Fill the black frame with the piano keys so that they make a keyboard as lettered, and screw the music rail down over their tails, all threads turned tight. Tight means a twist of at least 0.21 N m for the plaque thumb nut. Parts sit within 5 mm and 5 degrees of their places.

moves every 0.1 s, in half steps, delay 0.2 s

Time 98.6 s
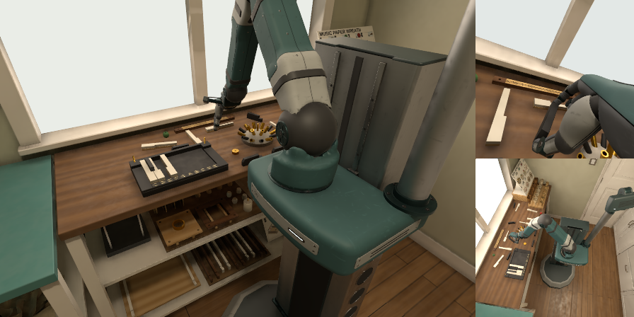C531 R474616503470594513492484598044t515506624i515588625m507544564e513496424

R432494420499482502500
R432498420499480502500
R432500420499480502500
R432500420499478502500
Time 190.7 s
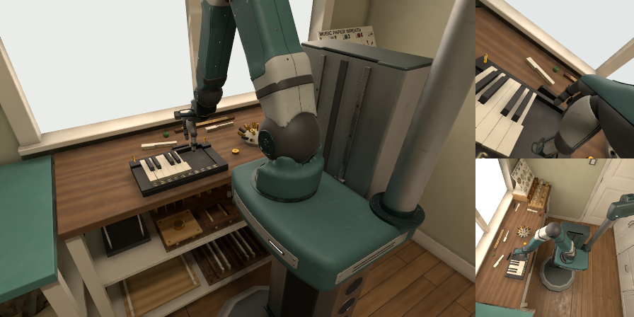C531 R460614463493600499455498589046t515505624i515588625m507544574e503487403

R524500593513482480500
R519500578511484483500
R516500557509488486500
R511500531
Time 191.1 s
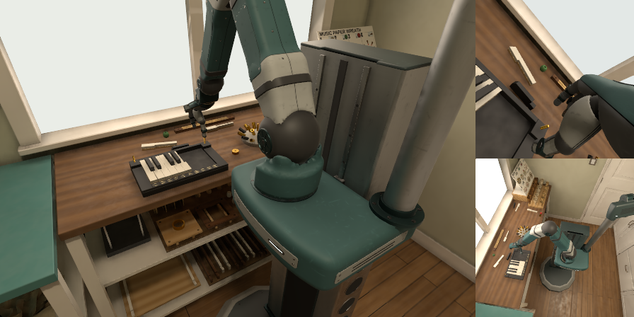C531 R465614484509599508443498582046t515505624i515588625m507544574e503492412

R505500510504498498500
hold
hold
hold
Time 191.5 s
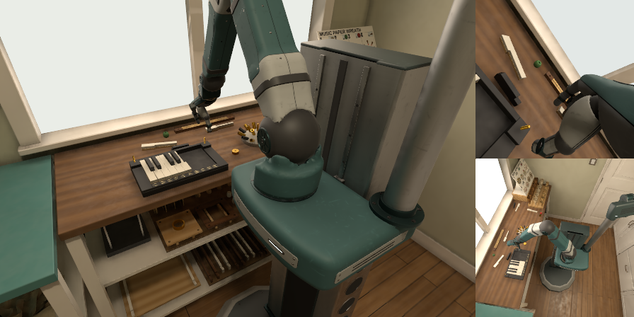C531 R467614490513598512439498579046t515505624i515588625m507544574e503493414

B496500500
B490500500
B482500500
B475500500
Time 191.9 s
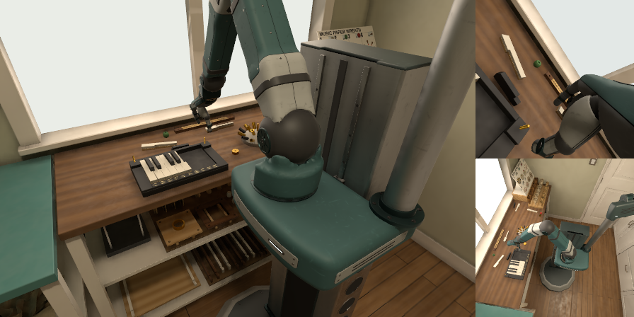C531 R467614491513598512439498579046t515505624i515588625m507544574e505493415

B468500500
B461500500
B455500500
B449500500
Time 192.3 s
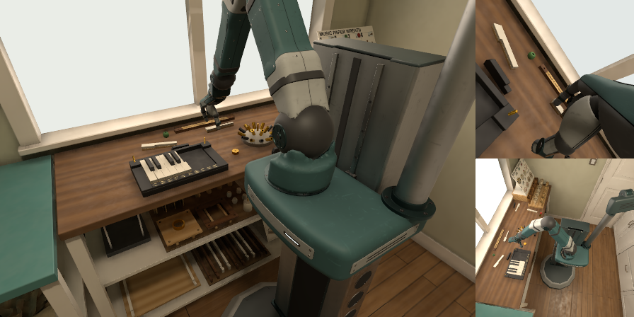C531 R478614497513598512439498579046t515505624i515588625m507544574e517493422

B444500500
B440500500
B437500500
B433500499
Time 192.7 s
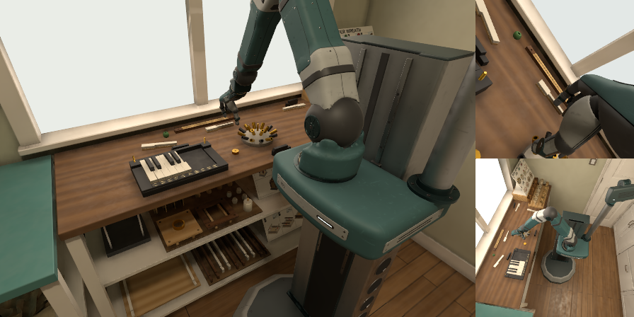C531 R498614509513598512439498579046t515505624i515588625m507544574e537493434

B431500499
B430500500
B429500500
B428500500
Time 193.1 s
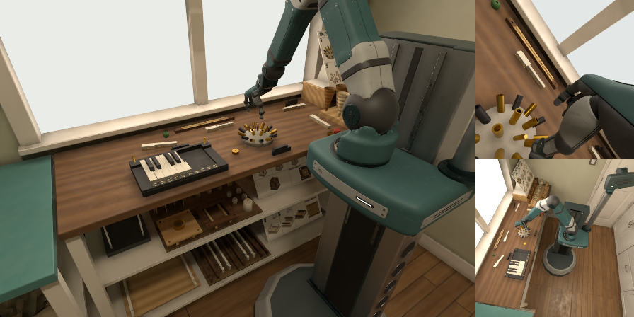C531 R523614524513598512439498579046t515505624i515588625m507544574e563493450

B429500500
B432500500
B434500500
B437500500
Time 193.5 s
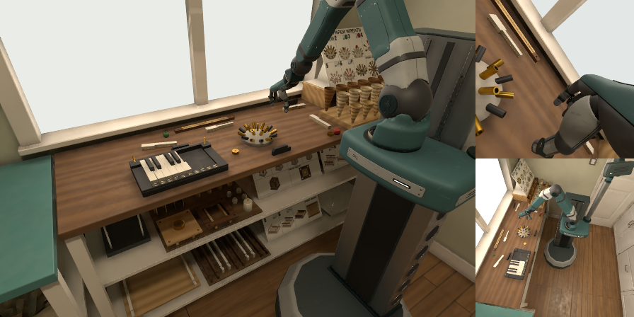C531 R550614540513598512439498579046t515505624i515588625m507544574e590493465

B441500500
B446500500
B451500500
B456500500
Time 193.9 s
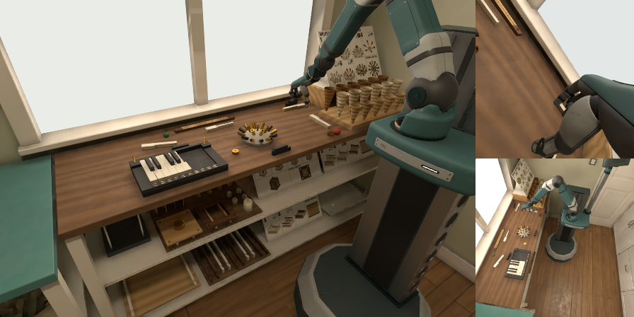C531 R573614554513598512439498579046t515505624i515588625m507544574e612493479

B462500500
B469500500
B477500499
B484500499
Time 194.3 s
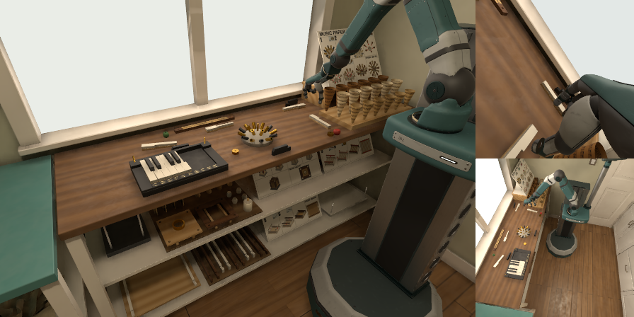C531 R589614563513598512439498579046t515505624i515588625m507544574e627493488

B491500500
hold
hold
hold
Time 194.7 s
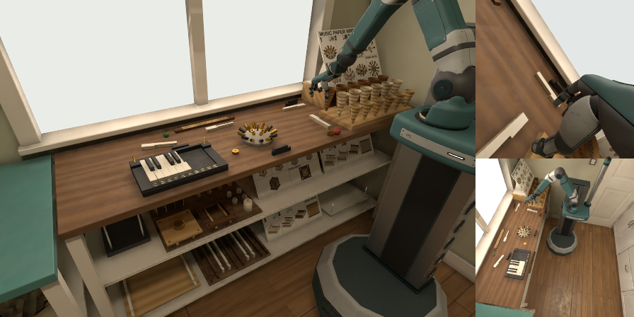C531 R594614567513598512439498579046t515505624i515588625m507544574e631493490

hold
R499532502500500500500
R497564501
R496572502
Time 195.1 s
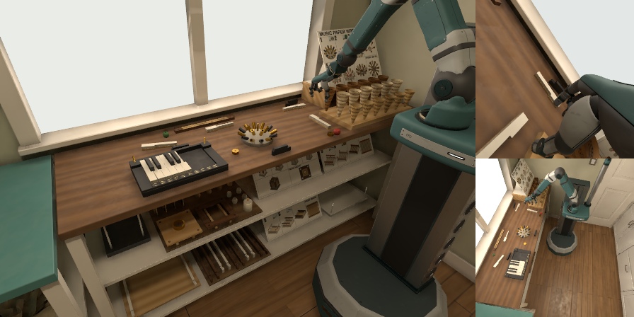C531 R594614567513598512439498579046t515505624i515588625m507544574e630494492

R497562501
R498536499
hold
R500500500
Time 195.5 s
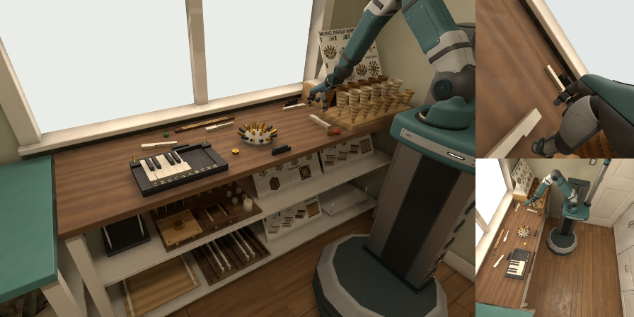C531 R594629567513598512439499579046t515505624i515588625m507544574e626502499

R501500498
R501504498
R503520499
R503538499
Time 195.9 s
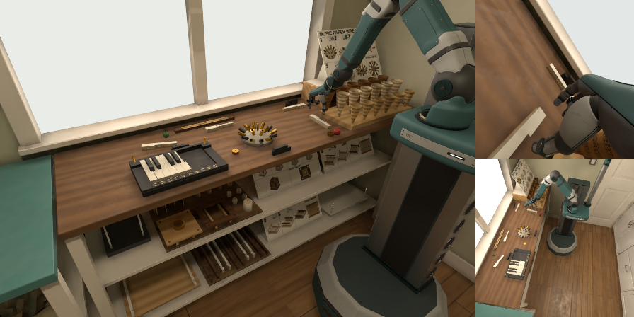C531 R593629567513598512439498579046t515505624i515588625m507544574e626502499

R502540501
R500530500t500505500i500495500
R498516499i500496500
R495506497i500496500
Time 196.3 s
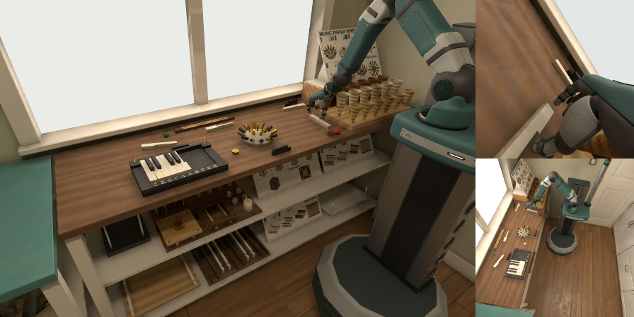C531 R594637567513598512439498579045t515505624i515588625m507544574e624507503

Rt500505500i500496500
Rt500501500i500499500
Rt500504500i500495500
Rt500504500i500495500
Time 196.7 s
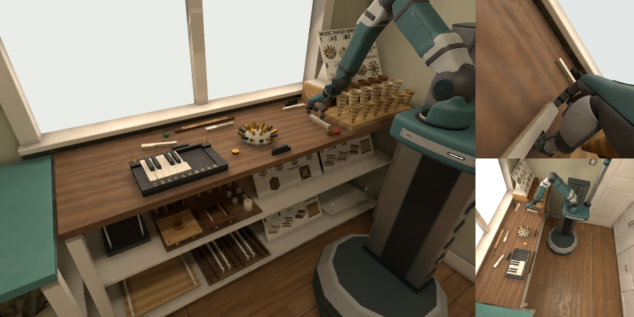C531 R593638566513598512439498579036t515511624i515582625m507544574e624507503

hold
Rt500504500i500499500
R500496500t500502500i500497500
R500476500t501507500i501492499m500500498
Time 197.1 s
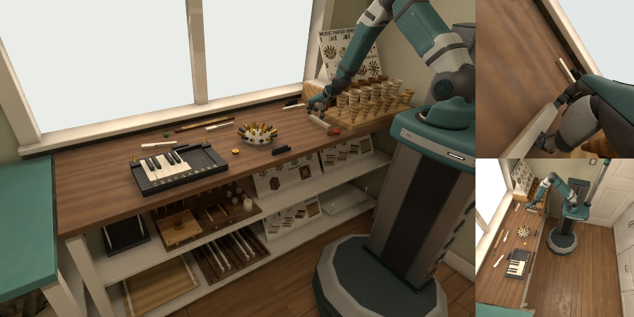C531 R593638566513598512439498579033t515514624i515579625m507544574e624507503

R500450500t501511499i501487498m500500497
R500422500m500500497
R500408500t501511499i501490499m500500497
R500416500t499495501i499507502m500500502
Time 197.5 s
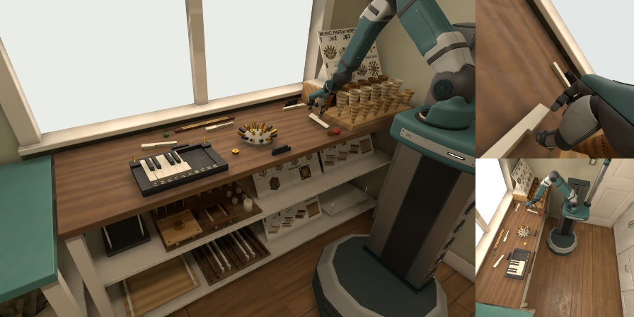C531 R593628566512598512439498579018t516523624i516569624m507544572e627501498

R500524500500500500500i499509502
Rm500500502
Rm500500502
hold
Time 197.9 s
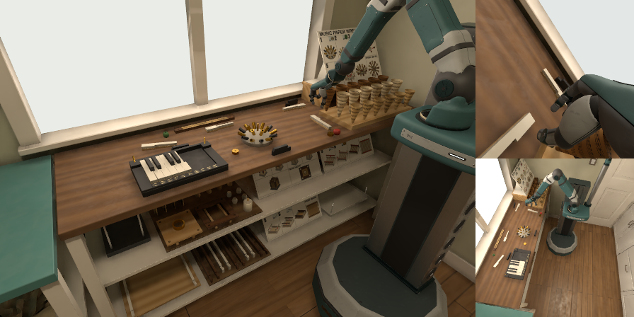C531 R593626567513598512439498579025t515519625i515575626m507544573e627499497

hold
R499468502497502501500t500493500i500507500
R499430502495506504500t500487500i500513500
R503404499487518509500
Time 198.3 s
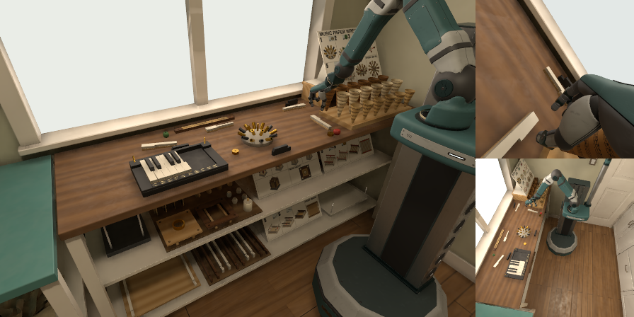C531 R593623567512599511440498580028t515517625i515577626m507544574e628498495

R503398502478530512500
R503410507472540515500
R506426506468550518500
R507444504465554518500
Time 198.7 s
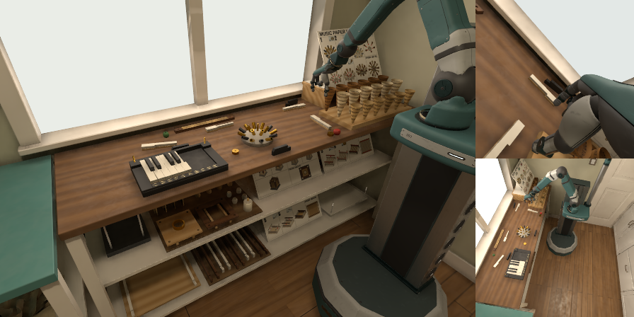C531 R593602566504600496457506590046t515505625i515588626m507544574e633489485

R507458504466556516500
R507470504468556513500
R505478503469556511500
R506484502469558509500
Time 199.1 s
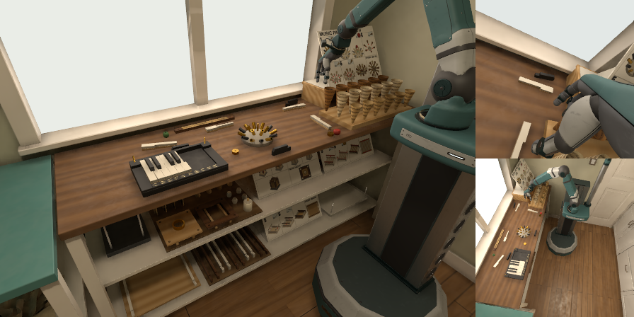C531 R594592566485595473495527596046t515505625i515588626m507544574e635487484

R506488502470560507500
R506494502471560505500
R506496499473560502500
R506498499474560500500
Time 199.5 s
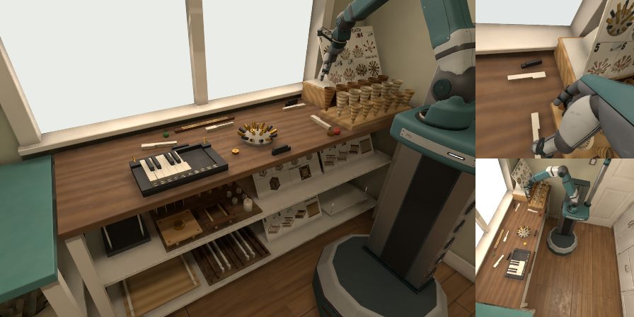C531 R594589566465586464534548581046t515505625i515588626m507544574e635490487

R504500498473560497500
R504500498475560494500
R502502497476562492500
R502500497477562488500
